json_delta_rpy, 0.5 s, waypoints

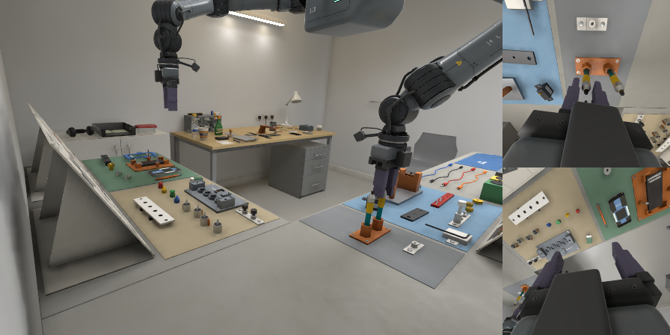R 577 -161 286, 0 0 -100, 0 -100 0, 94. L 120 368 114, 0 0 -100, 99 10 0, 27. Base. Camera 720 844 360, -40 -87 -28, -91 40 4

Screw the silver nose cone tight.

{"right": {"position": {"x": 0.1, "y": 0.1, "z": -0.3}}, "left": {"position": {"x": -0.3, "y": -0.2, "z": -1.0}, "rotation": {"roll": 0.0, "pitch": -0.1, "yaw": 19.5}, "grip": 0.00}}
